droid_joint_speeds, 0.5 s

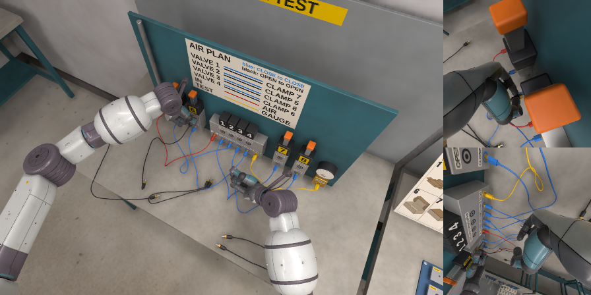R joints 90 45 -53 91 103 -65 134, 829 -90 976, 19 98 -3, -1 -3 -100, 8, tips 24 38 133, 26 79 136, 9 54 93. L joints 113 28 -74 64 70 -92 132, 964 169 931, 21 -55 -81, 4 -82 57, 0, tips 24 -44 133, 28 -70 136, 9 -56 79. Torso joints 379. Base. Camera 467 -288 1949, 40 25 -88, 48 -87 -3

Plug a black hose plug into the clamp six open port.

[0.00, 0.00, 0.00, 0.00, 0.00, 0.00, 0.00, 0.93, 0.000, 0.000, 0.000, 0.000, 0.000, 0.000, 0.000, 0.000, 0.000, 0.02, 0.00, -0.05, 0.01, -0.01, 0.07, 0.07, 1.00, 0.004, -0.022, -0.013, 0.006, 0.021, -0.015, 0.000, 0.000, -0.002, -0.002, 0.000, 0.000, 0.000]
